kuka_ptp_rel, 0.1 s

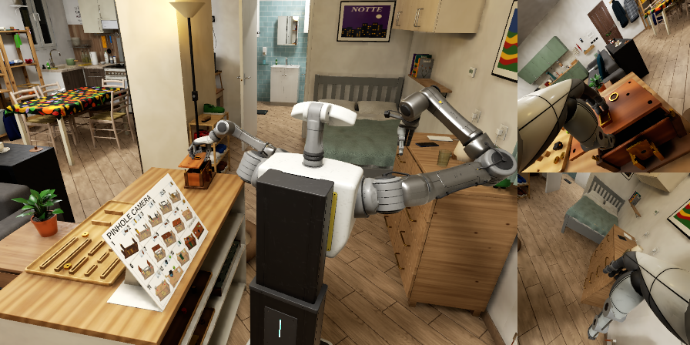R joints 76 71 -30 111 -102 102 -129, 546 -238 327, 0 0 -100, 100 0 0, 104, tips 9 -10 133, 25 112 135, 7 113 135, -11 113 131. L joints 71 12 86 93 -90 -64 24, 409 721 153, -9 21 -97, 33 -92 -22, 49, tips 13 -16 134, 25 -81 136, 7 -81 135, -11 -47 60. Torso joints 697. Base. Camera -877 -262 808, 81 40 -42, 44 -90 0

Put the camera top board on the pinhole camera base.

L: PTP_REL {A1 -0.34, A2 -0.38, A3 -0.10, A4 -0.75, A5 -0.23, A6 -0.09, A7 1.27}
L: GRIP(34.0)
